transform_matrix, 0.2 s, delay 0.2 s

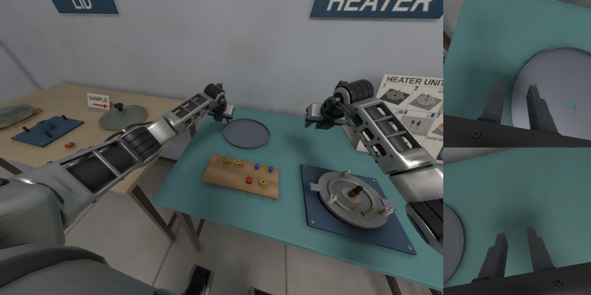R 667 -177 922, 57 3 -82, 5 -100 1, 28. L 698 186 861, 58 -2 -82, -3 -100 0, 28. Base. Head 17 44. Camera 119 24 1255, 69 21 -70, 29 -96 0
right matrix: 0.820 0.055 0.570 0.667 0.048 -0.998 0.026 -0.177 0.571 0.006 -0.821 0.922; gripper: 0.028
left matrix: 0.817 -0.030 0.576 0.698 -0.025 -1.000 -0.016 0.186 0.576 -0.001 -0.818 0.861; gripper: 0.028
base: 0.000 0.000 0.000
head: 0.293 0.770

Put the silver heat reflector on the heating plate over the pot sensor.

right matrix: 0.820 -0.004 0.572 0.686 -0.004 -1.000 -0.002 -0.088 0.572 -0.001 -0.820 0.883
left matrix: 0.817 -0.027 0.576 0.698 -0.023 -1.000 -0.015 0.186 0.576 -0.001 -0.817 0.861
